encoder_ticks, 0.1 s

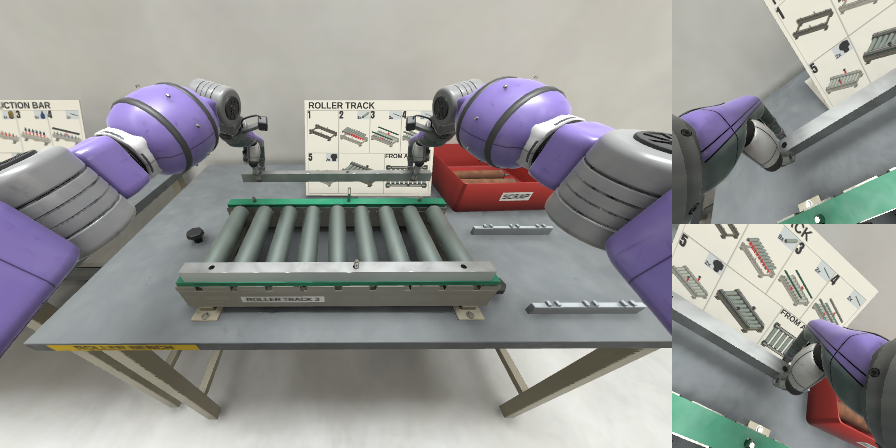R joints 127 21 -87 37 78 -59 18, 775 -212 924, 0 0 -100, 100 1 0, 8, tips 16 31 124, 15 61 125, 7 45 63, -10 43 55. L joints 122 21 -73 40 65 -64 19, 772 210 924, 0 0 -100, -100 -1 0, 8, tips 15 -30 124, 15 -61 125, 7 -45 62, -10 -43 56. Torso joints 314. Base. Head 0 39. Camera 202 0 1206, 78 0 -63, 0 -100 0
3491,2290,1055,2471,2934,1377,2254,8,16,31,124,15,61,125,7,45,63,-10,43,55,3438,2292,1221,2499,2784,1319,2266,8,15,-30,124,15,-61,125,7,-45,62,-10,-43,56,314,0,0,2048,2048,2490

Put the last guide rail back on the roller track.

3540,2317,989,2528,2982,1369,2287,0,20,60,112,21,32,111,7,45,62,-10,44,55,3473,2315,1186,2543,2814,1296,2290,0,19,-60,111,21,-31,111,7,-45,62,-10,-43,56,311,0,0,2048,2048,2490
